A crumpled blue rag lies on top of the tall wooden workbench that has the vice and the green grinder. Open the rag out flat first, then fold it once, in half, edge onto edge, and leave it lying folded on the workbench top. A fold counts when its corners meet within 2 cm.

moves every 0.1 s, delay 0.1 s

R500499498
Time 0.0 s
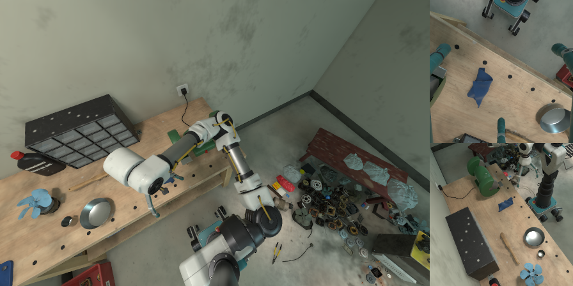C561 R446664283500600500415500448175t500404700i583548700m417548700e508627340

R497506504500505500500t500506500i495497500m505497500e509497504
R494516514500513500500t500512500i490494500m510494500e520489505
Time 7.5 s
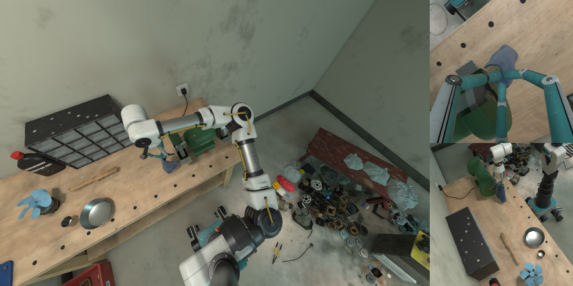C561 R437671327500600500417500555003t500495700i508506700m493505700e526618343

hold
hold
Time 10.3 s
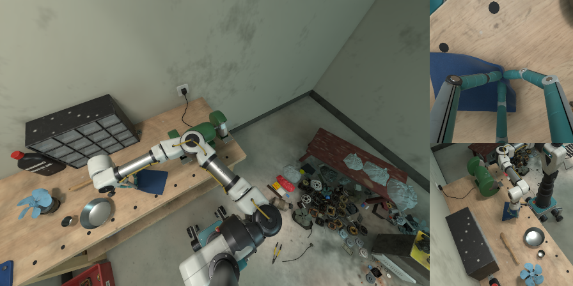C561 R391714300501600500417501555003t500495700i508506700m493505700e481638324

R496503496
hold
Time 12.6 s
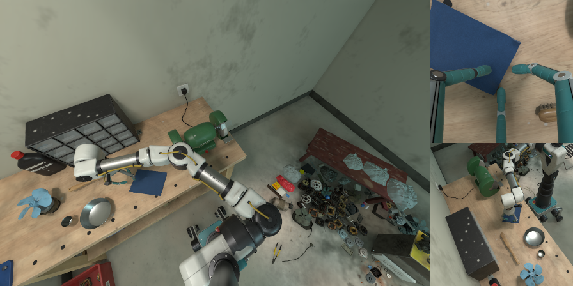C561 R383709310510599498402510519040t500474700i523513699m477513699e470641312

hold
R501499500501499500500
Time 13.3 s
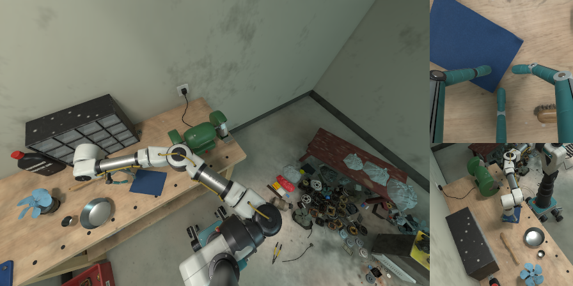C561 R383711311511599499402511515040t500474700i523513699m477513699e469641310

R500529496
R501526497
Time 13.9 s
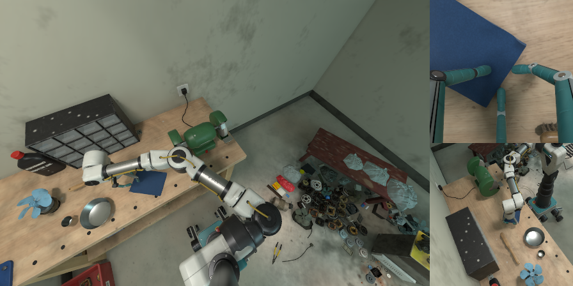C561 R383722310511599499401511512040t500474700i523513699m477513699e468648310

hold
Rt500503500i498500501m502500501
Rt500506500i496499501m503499501
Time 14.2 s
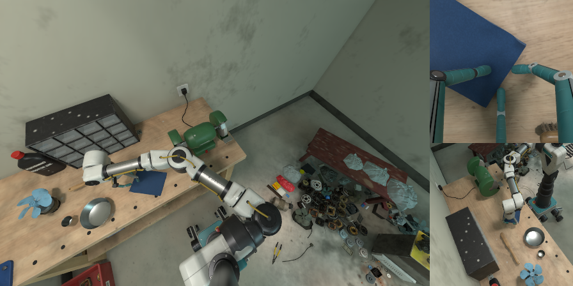C561 R383723310510599499401510512039t500474700i523513699m477513699e468648311

Rm504498501
Rt500506500i495498500m505498500
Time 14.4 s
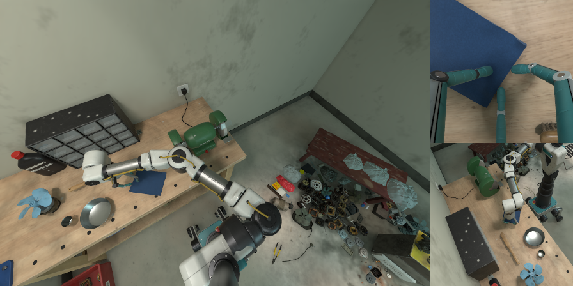C561 R382722310510599499401510512035t500478700i522512700m478512700e468648311

Rt500506500i495498500m505498500
Rt500506500i495498500m505498500
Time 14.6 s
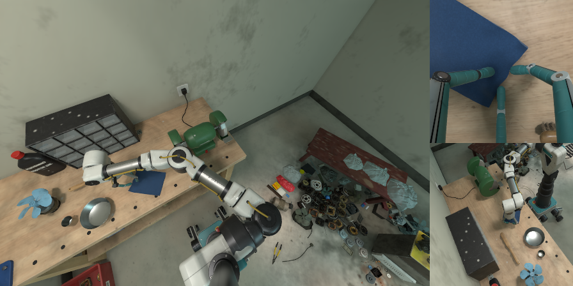C561 R382722310510599499401510512031t500480700i521511700m480511700e468648311

Rt500506500i495498500m505497500
Rt500506500i495498500m505497500
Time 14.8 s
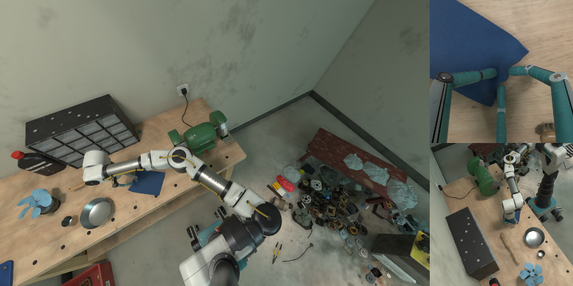C561 R382722310510599499401510512023t500485700i517510700m483510700e468648311

Rt500506500i495498500m505497500
Rt500506500i496497500m504498500
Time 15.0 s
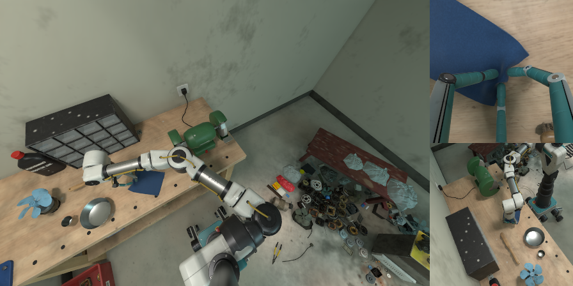C561 R383722310511599499401511512017t500488700i514509699m486508700e468648311

Rt500506500i496497500m505497500
Rt500501500i495497500m505497500
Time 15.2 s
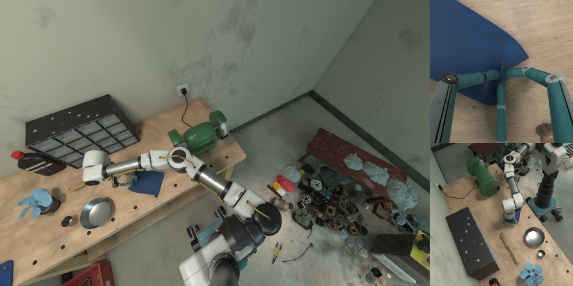C561 R383722310511599499401511512012t500491700i513507700m488507700e468648311

Rt500500499i495498500m505497500
Ri495497499m506497499
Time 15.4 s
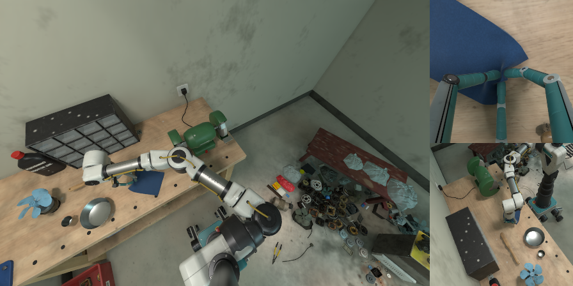C561 R383722310511599499401511512009t500491700i511506700m490506700e468648311

Ri494497499m506497499
hold
Ri494497500m502500500
R502499498500500501500t500501500m502500499
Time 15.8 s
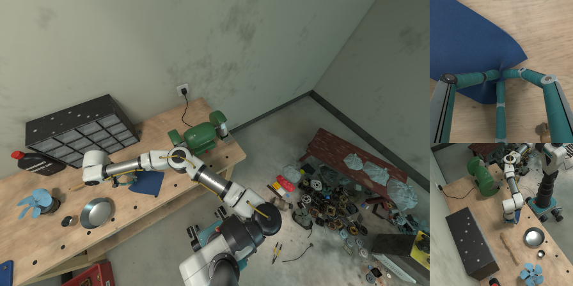C561 R382722310511599499401511512007t500490700i509504700m490504700e468648311

R507488498501500505500i493497499
R515474498501500510500i493496499e535481540
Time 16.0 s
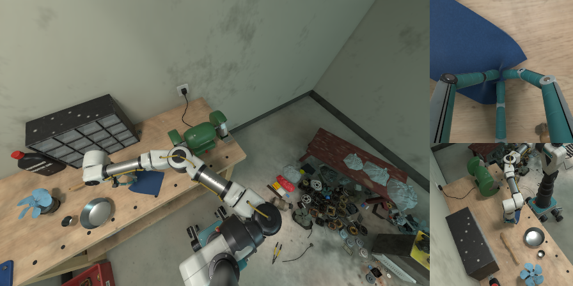C561 R383722310510599499401510512007t500490700i507504701m490505700e468648311

R523462497502500515500i496498498
R530458495502500517500t500510496i485492493m514493494
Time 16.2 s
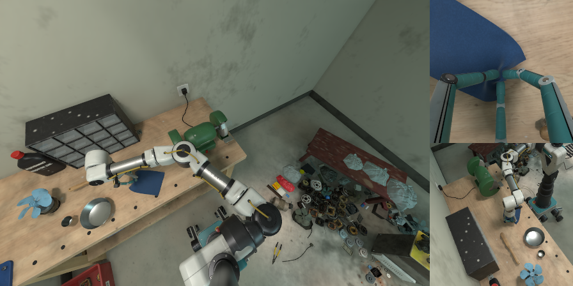C561 R385718310504600500401504512007t500489700i507504701m489505700e473646316

R535463494502499517500t500520492i474485486m525487488
R537469494501499517500t500526489i466480481m533482483
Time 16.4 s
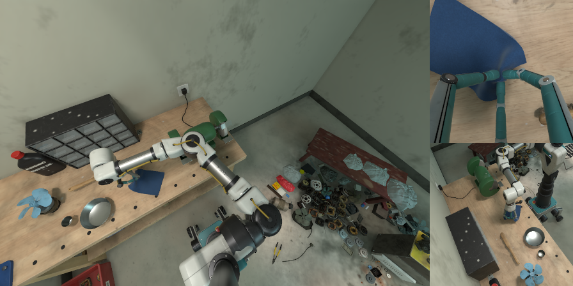C561 R388712310495600502401494512005t500491699i506504701m491505700e481641325

R539477493501500516500
R540486493501500516500
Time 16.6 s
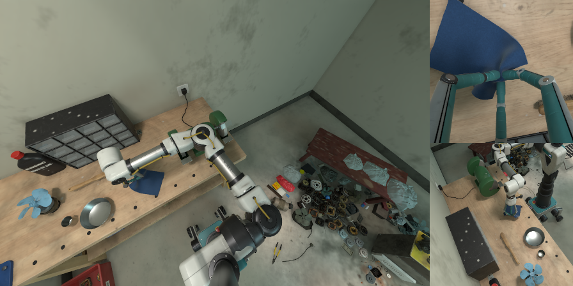C561 R393707309485599503402485512004t500491699i506504700m491504699e490638332

R539495492501500516500e558505532
R538504493501500517500e559509529
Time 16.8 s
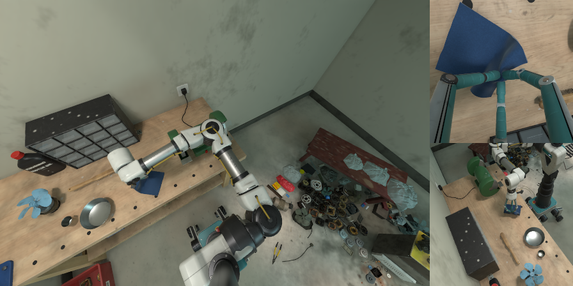C561 R399705308476597504404476512004t500492699i506504700m491504699e500637338

R536512493501500517500i467480481e556516525
R534519494502499517500e554526522
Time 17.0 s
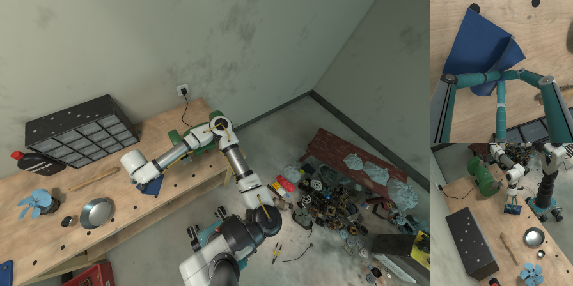C561 R404705308467594505406467512003t500492699i506504700m491504699e509638343

R530525494502499516500
R525527494502499516500
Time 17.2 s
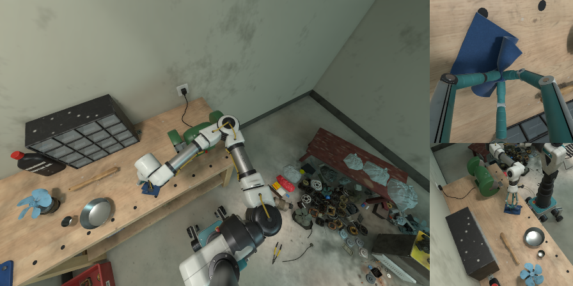C561 R409708307458591506410458511003t500492699i506504700m491504699e517641347

R517520495
R509512496500500507500
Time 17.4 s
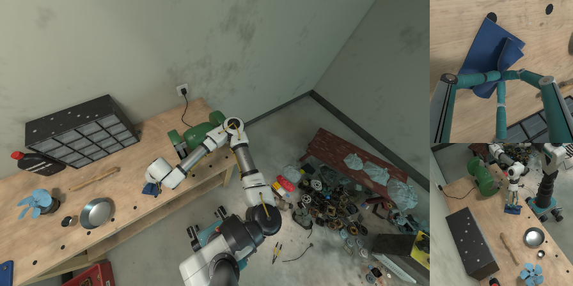C561 R412713307451587507414450510003t500492699i506504700m491504699e524647349

R503504497
hold
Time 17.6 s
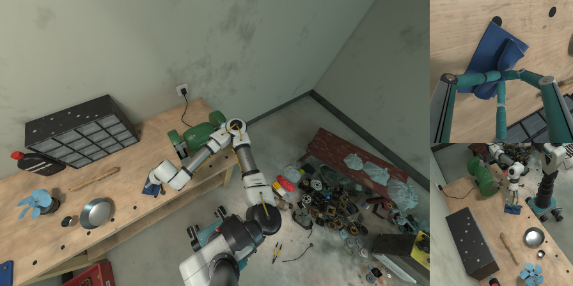C561 R413714306448585507415448510003t500492699i506504700m491504699e528651350

hold
hold
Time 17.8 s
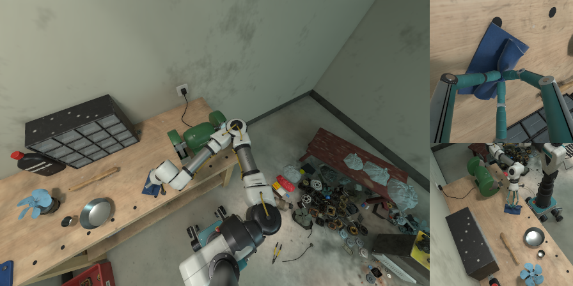C561 R413714306447585506416447510003t500492699i506504700m491504699e528652350

hold
Rt500523490m531483484
Rt500513494i479487488m520489489
Rt500494499i502500496m500500497
Rt500481501i517509499m486509500
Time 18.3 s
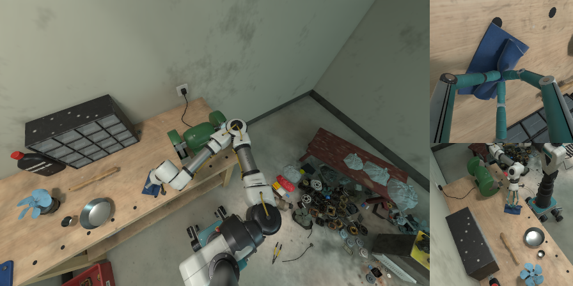C561 R413714306447585506416447510004t500491698i506504700m491505699e529652350

Rt500479502i520511500m483511501
Ri517510502m485509502
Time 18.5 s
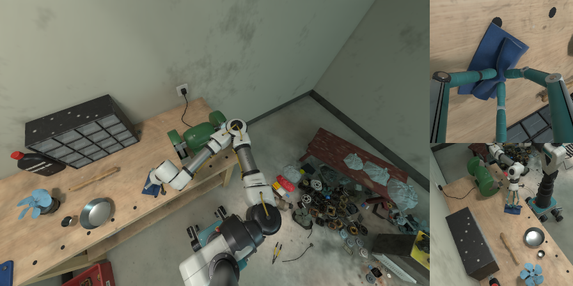C561 R413714306447585506416447510015t500484698i510506698m488506698e529652350

Rt500496500i506504500m495503500
hold
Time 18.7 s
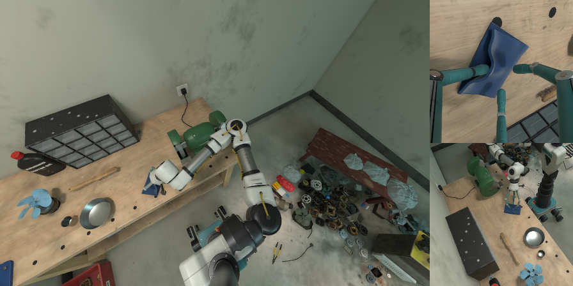C561 R413714306447585506416447510047t500470699i526515699m474515700e529652350

Rt500501500i499499500
hold
R502498498
R511493497
R520485497500500499500
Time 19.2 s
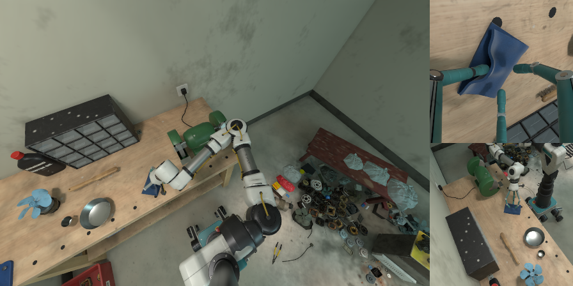C561 R413714306447585506416447510045t500471699i525514699m475515699e529652350

R525474497500500495500
R523465497499500489500
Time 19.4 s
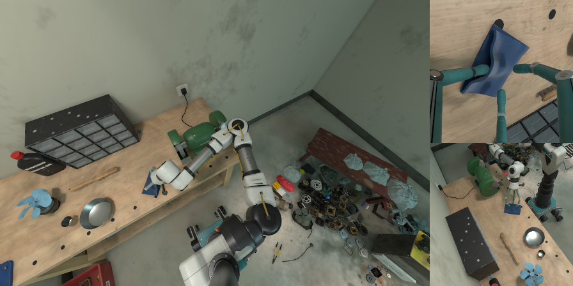C561 R416713306447585506416447510045t500471699i525514699m475515699e531651351

R515454497498500481500
R508447497497500474500
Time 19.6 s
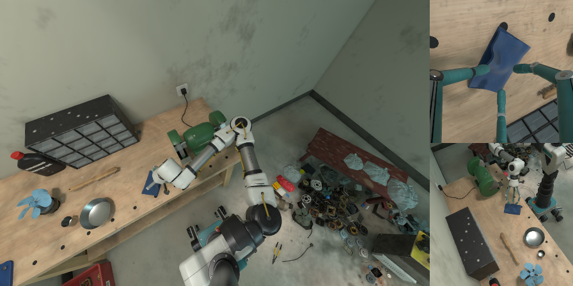C561 R420708305450587506414450510045t500471699i525514699m475515699e532647351

R503445496497500473500e463438480
R502450495497500475500e464448478
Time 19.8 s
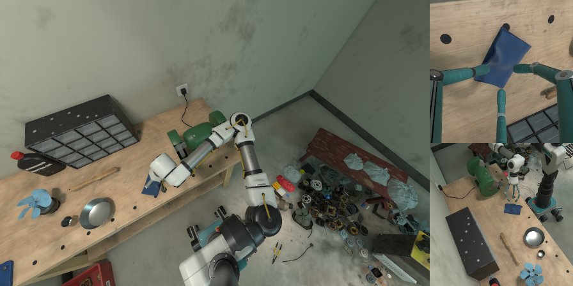C561 R422701306461592505409461511045t500471699i525514699m475515699e528637349

R502465495497499482500
R502480496
